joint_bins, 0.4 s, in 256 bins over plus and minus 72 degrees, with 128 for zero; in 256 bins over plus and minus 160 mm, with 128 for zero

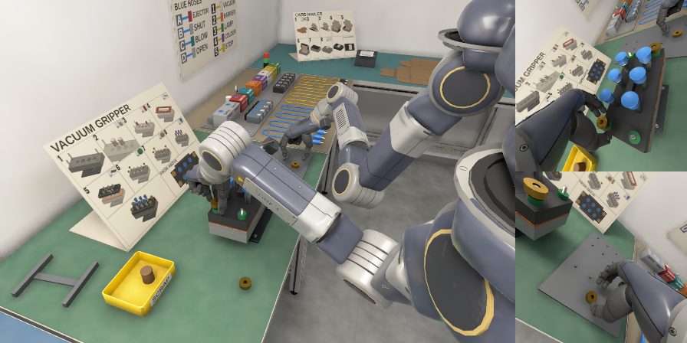R joints 12 28 52 88 13 -92 -68, 430 -461 853, 0 0 -100, 99 11 0, 37, tips 15 21 124, 24 73 125, 6 72 125, -10 41 66, -21 39 59. L joints -63 42 49 88 -15 -82 -28, 499 -77 935, 0 0 -100, -78 63 0, 36, tips 14 -22 124, 24 -72 126, 6 -72 125, -10 -40 64, -21 -39 57. Torso joints 615. Base. Camera 194 401 1411, 32 -75 -57, -92 -40 0

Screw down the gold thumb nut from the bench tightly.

128 128 128 128 128 128 128 97 128 128 128 128 128 128 128 128 128 128 128 128 128 128 128 110 134 129 120 67 135 218 96 128 128 128 128 128 128 128 128 128 128 128 130 128 128 129 129 128 128 128
